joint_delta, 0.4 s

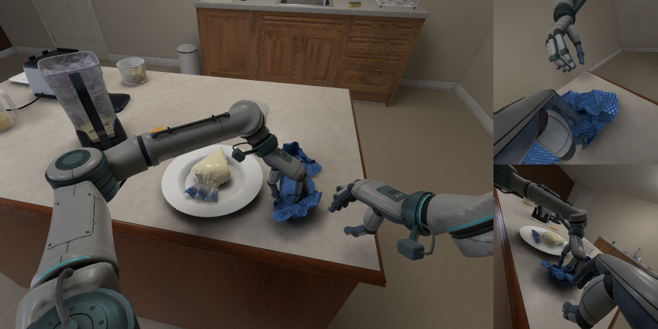R joints 147 18 34 113 -143 19 93, 474 74 997, -3 31 -95, 49 83 26, 34, tips 15 23 122, 21 72 123, 4 72 123, -13 72 120, -27 75 108. L joints 81 69 99 95 -30 -83 -25, 504 209 926, -16 -15 -98, -31 94 -9, 20, tips 15 -30 122, 21 -65 123, 4 -65 123, -13 -66 120, -28 -67 107. Torso joints 757. Camera 116 49 1420, 59 44 -68, 59 -81 0

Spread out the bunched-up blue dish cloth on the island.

R394606593528525375422501t500500500i500501500m500500500l500500500 L497498498497500501497505t499505501i500500500m500500500l500500500
